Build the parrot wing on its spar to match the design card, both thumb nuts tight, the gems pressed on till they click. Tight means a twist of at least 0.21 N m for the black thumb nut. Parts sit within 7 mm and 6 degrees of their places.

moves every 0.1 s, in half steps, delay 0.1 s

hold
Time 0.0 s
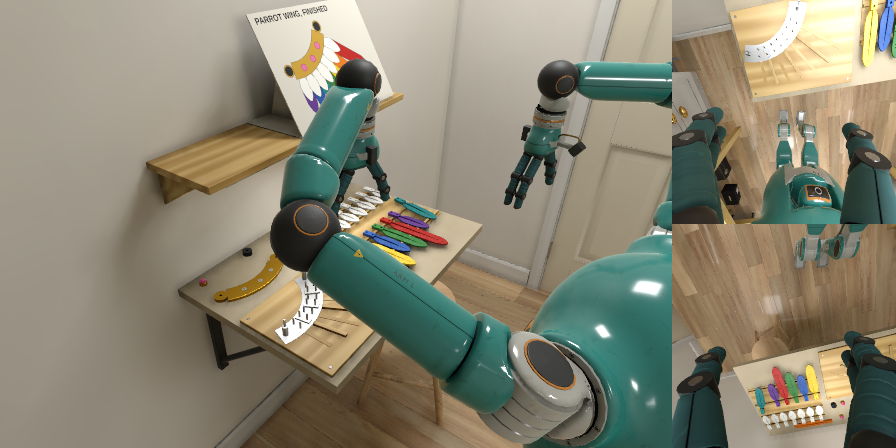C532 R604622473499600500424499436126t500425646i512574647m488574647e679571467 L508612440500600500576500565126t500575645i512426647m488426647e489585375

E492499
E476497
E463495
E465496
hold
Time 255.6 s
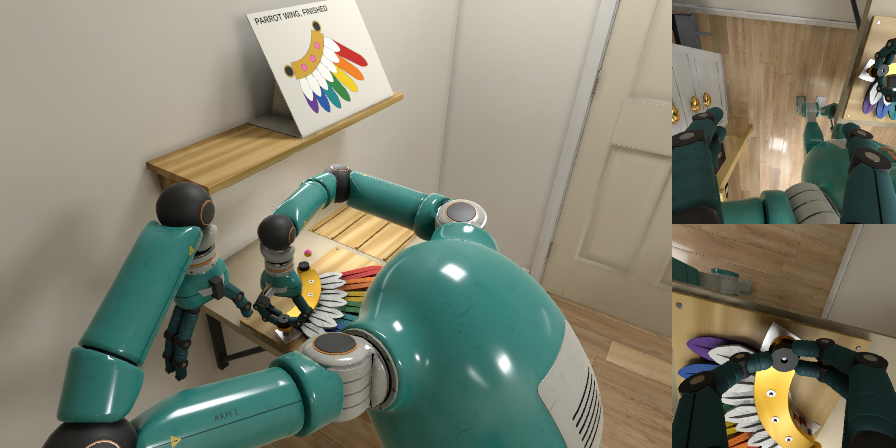C532 R469684439500600500410500544019t500481629i512515631m488518631e500634507 L449637382500600500558500582126t500575645i512426647m488426647e435615318

R503500502498614499500
R503500502498614499500
R504500501500612497500e503484502
R504500501500612497500
R504500501498614499500
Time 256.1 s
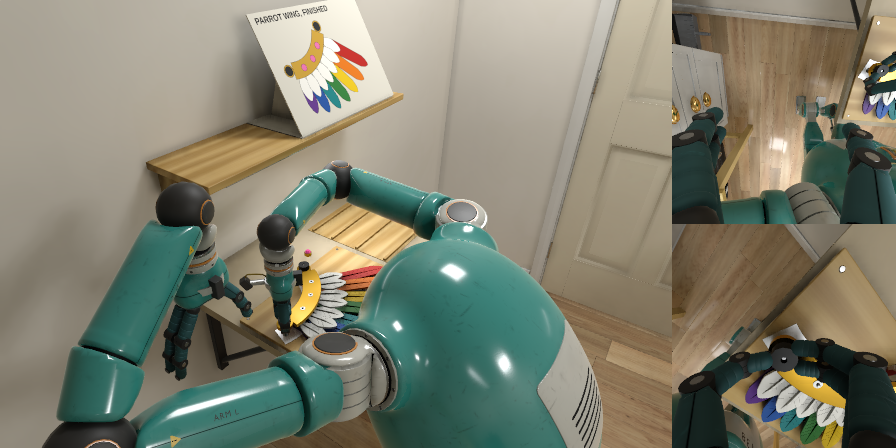C532 R469684440500600501493499600019t500481630i512515631m488517631e500631507 L449637382500600500558500582126t500575645i512426647m488426647e435615318

R504500501498612499500
R504500498498612499500
R504500498498614499500
R504500498498614499500
R504500498498612499500
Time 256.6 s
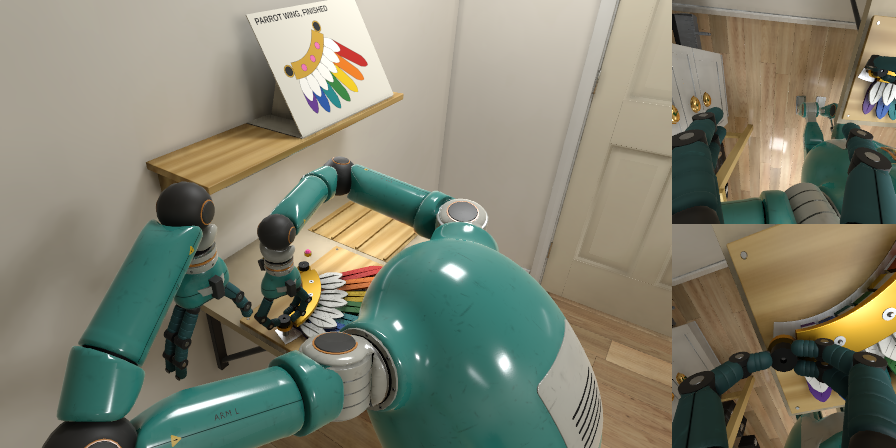C532 R469684440500600500583500556019t500480630i512515631m488517631e500629507 L449637382500600500558500582126t500575645i512426647m488426647e435615318

R502500497498612499500e501484498
R501500498498612499500
R501500498498612499500
R501500498498612499500
R501500498498614499500
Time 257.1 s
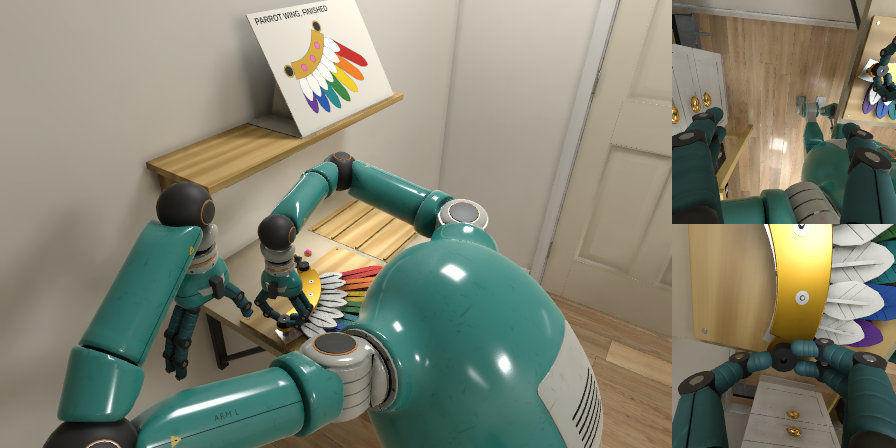C532 R469684440500600500590500457019t500480630i512515630m488517631e501625507 L449637382500600500558500582126t500575645i512426647m488426647e435615318

R501500498500614500500
R498500499500614500500
R498500499498612499500e502480497
R500498500498604499500
R500498500498568499500
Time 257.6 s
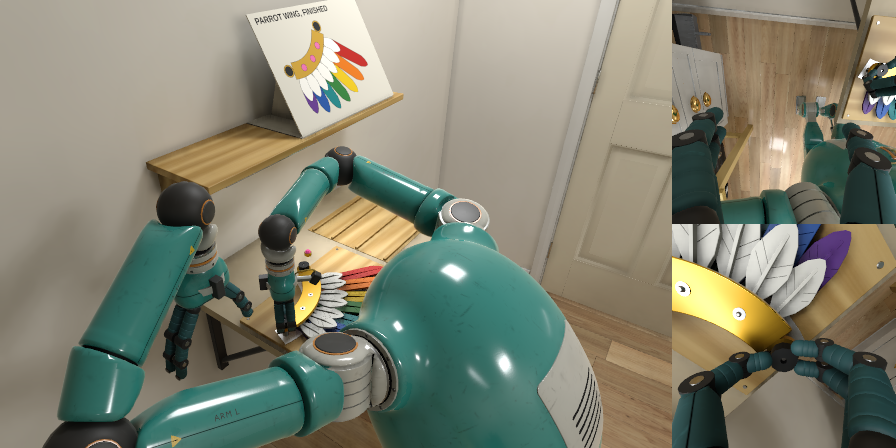C532 R469685440500600500518500402019t500480630i512515631m488517631e501622507 L449637382500600500558500582126t500575645i512426647m488426647e435615318

hold
R500500500500504500500t500506496i500495497m500494497
Rt500505497i500496498m500495497
hold
Rt500504498i500497499m500496498
R499498502500498500500t500501500i500499500m500499500
R500498500500490500500t500499500i500501500m500501500
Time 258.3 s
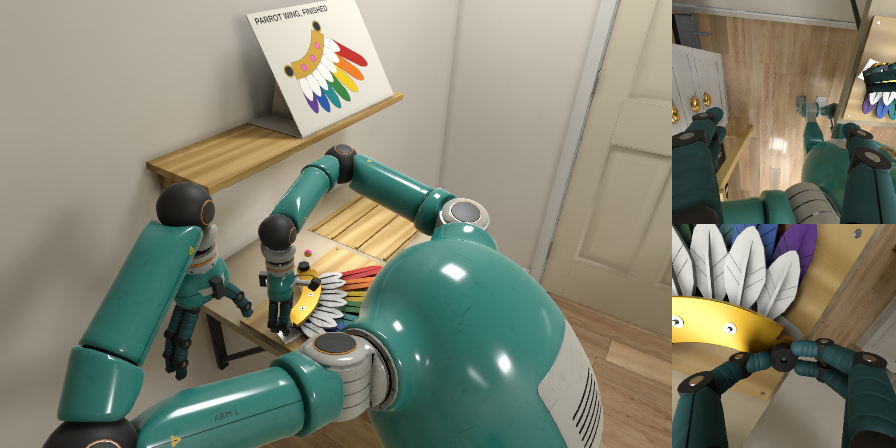C532 R469685439500600500488500401019t500480629i512515631m488517631e501620507 L449637382500600500558500582126t500575645i512426647m488426647e435615318

R500500500502452501500t500498500i500502500m500502500
R500500500502410501500t500497500i500504500m500503500
R500500500502392501500t500496500i500505500m500504500
R500500500502388501500t500496500i500506499m500504499
R500500500502386501500t500498500
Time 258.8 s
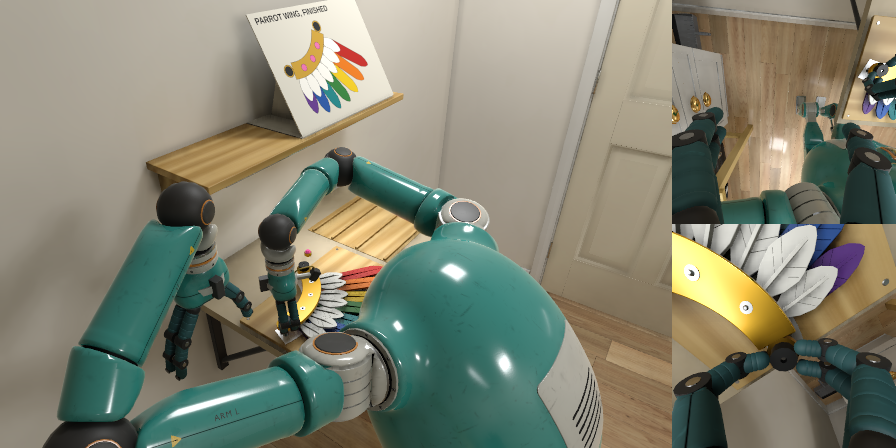C532 R469684440500600500542500409026t500477630i512519631m488520631e501623507 L449637382500600500558500582126t500575645i512426647m488426647e435615318

R500500500500388500500t500501500e499510502
R500500500500388500500t500501500i500501500
R500500500502386501500
R500502500500388503500
R500500500500388503500e498508499
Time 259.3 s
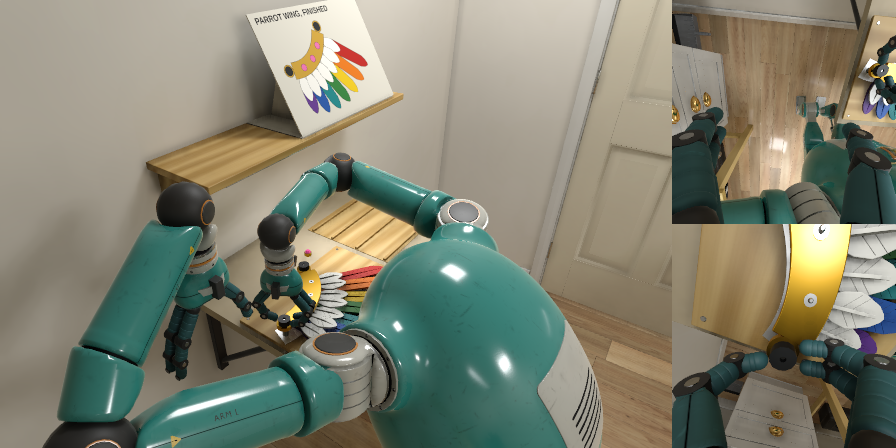C532 R469684440500600500598500480030t500476630i512523630m488523630e500626507 L449637382500600500558500582126t500575645i512426647m488426647e435615318

R500500500502388501500
R500500500502388501500
R500502500502386501500
R500500500502386501500
R500500500500388500500e500502500
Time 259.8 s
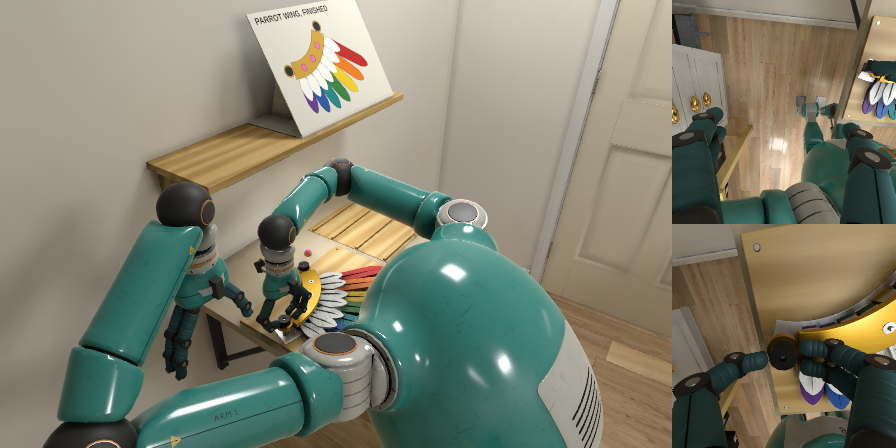C532 R469684440500600501558499581030t500476630i512523630m488523630e500629507 L449637382500600500558500582126t500575645i512426647m488426647e435615318

R500500500499388502500
R500500500500388503500
R500500500502388501500
R500500500502388501500
R500500500502388501500
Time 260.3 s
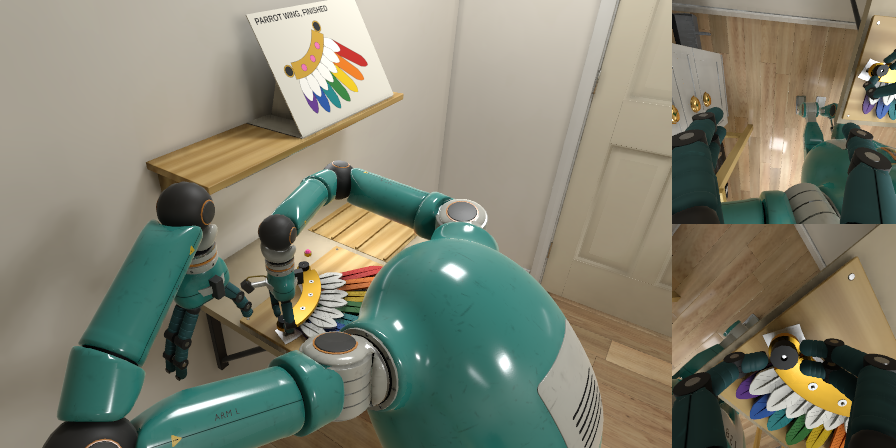C532 R469684440500600500459500591030t500476630i512523630m488523630e500631507 L449637382500600500558500582126t500575645i512426647m488426647e435614318

R500500500500386500500
R500500500500388500500
R500500500500388503500
R500500500500386503500e500500500
R500500500502388501500
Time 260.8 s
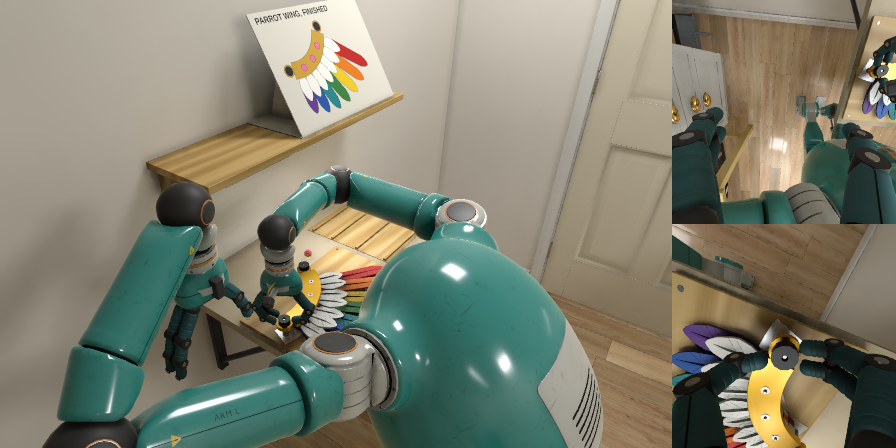C532 R469684440500600500402500521030t500476630i512523630m488523630e500634507 L449637382500600500558500582126t500575645i512426647m488426647e435614318

R500500500502388501500
R500500500500388500500
R500500500500394500500
R500500500502434501500
R500500500502476501500
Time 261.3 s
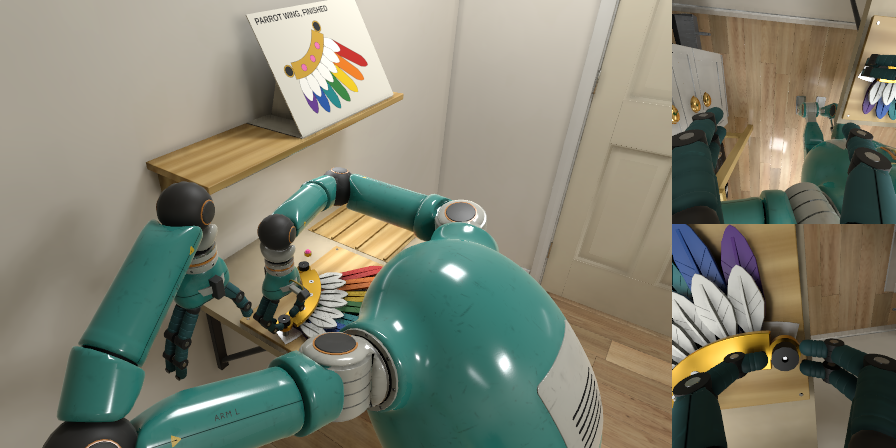C532 R469684440500600500440500420030t500476630i512523630m488523630e499636507 L449637382500600500558500582126t500575645i512426647m488426647e435615318

R500500500500496500500
hold
Rt500505500i500496500m500496500
Ri500495500m500495500
Rt500505500
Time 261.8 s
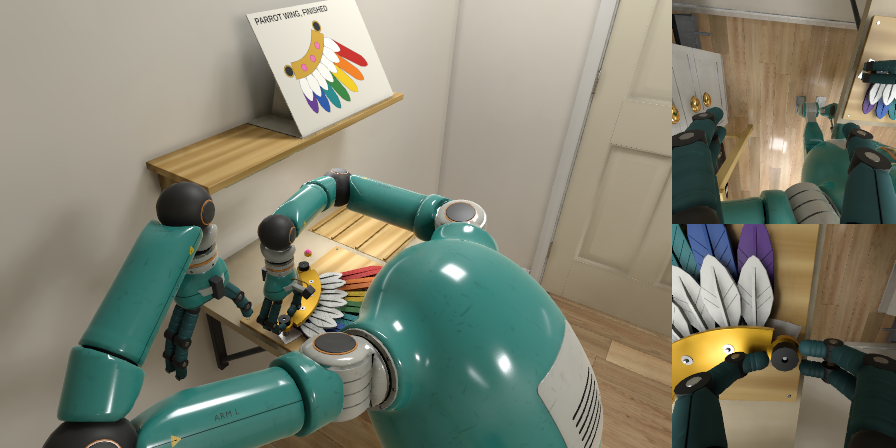C532 R469684440500600500448500414027t500478630i512521630m488521630e499636507 L449637382500600500558500582126t500575645i512426647m488426647e435615318

Rt500498499i500495500m500495500
Rt500498499i500495500m500495500
Rt500499499i500501500m500501500
Rt500503499i500499499m500499499
Rt500507498i500497498m500497498
Rt500508497i500494497m500495497
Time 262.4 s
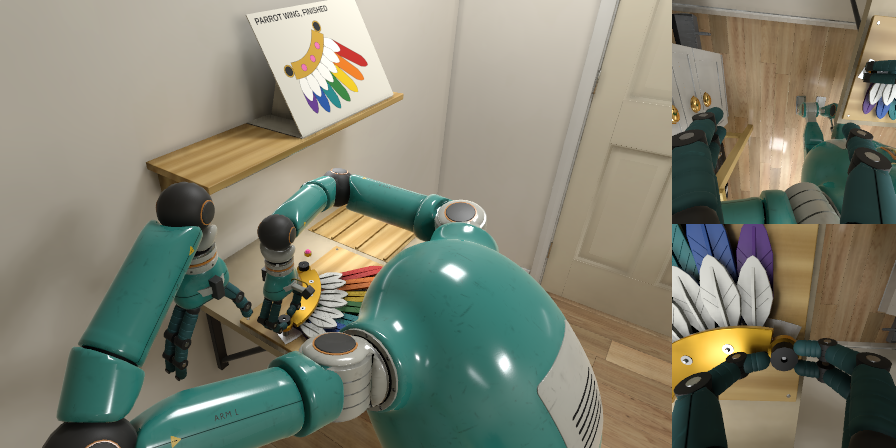C532 R469684439500600500448500414023t500478629i512517631m488518631e499636507 L449637382500600500558500582126t500575645i512426647m488426647e435615318

hold
R500500500500508500500t500507497i500493497m500493497
R500500500500546500500
R500500500498588499500
R500500500498608499500
R500500500500612497500e502484501
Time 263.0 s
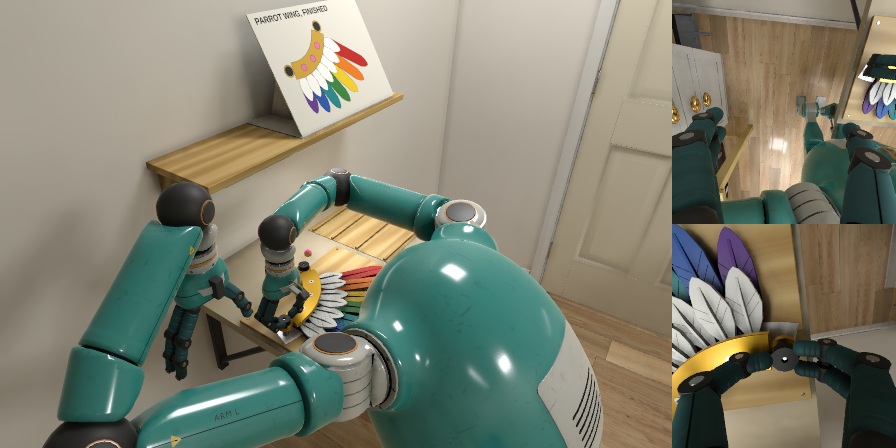C532 R469684439500600500423500436020t500480629i512517630m488517630e499636507 L449637382500600500558500582126t500575645i512426647m488426647e435615318

R500500500500614497500
R502500501500614500500
R502500501500612500500
R502500501500614497500
R502500501500614497500
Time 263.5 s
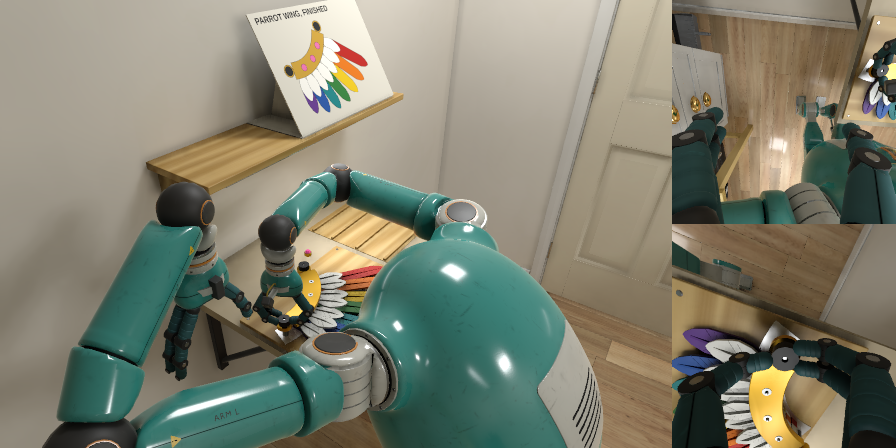C532 R469684439499600500406499534020t500480629i512517630m488517630e500633507 L449637382500600500558500582126t500575645i512426647m488426647e435615318

R502500501498614499500
R502500501498612499500
R503500502498612499500
R503500502498612499500
R503500502498612499500e503488502
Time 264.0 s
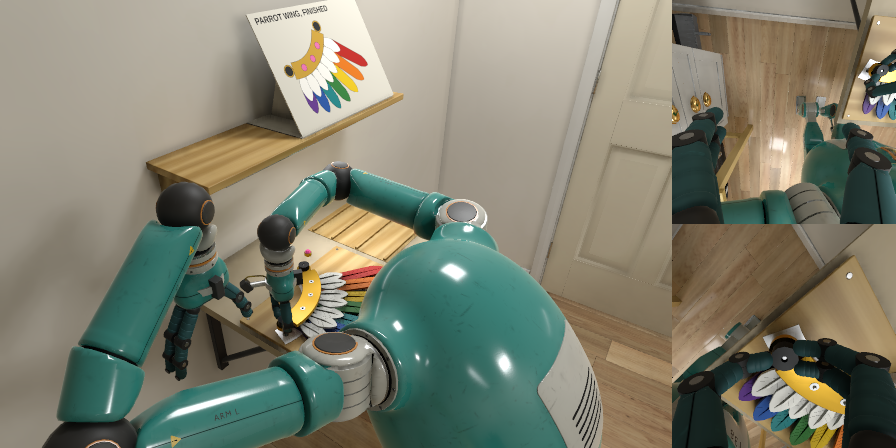C532 R469684439500600500482500598020t500480629i512517630m488517630e500631507 L449637382500600500558500582126t500575645i512426647m488426647e435615318

R503500500500614497500
R503500500500614497500
R503500500498612499500
R503500500498612499500
R503500500498612499500
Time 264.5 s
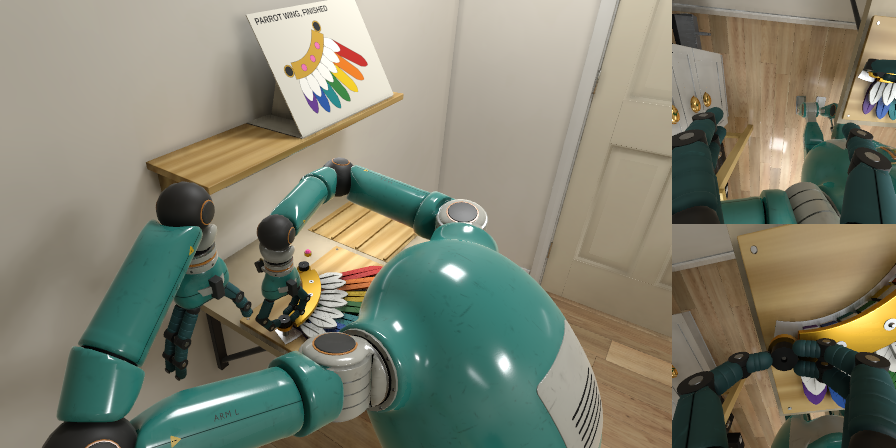C532 R469684440500600501576500564020t500480629i512516630m488517630e500629507 L449637382500600500558500582126t500575645i512426647m488426647e435615318

R503500500498614499500e503482500
R503498500498614499500
R503498500498612499500
R501500498498612499500
R501500498498614499500
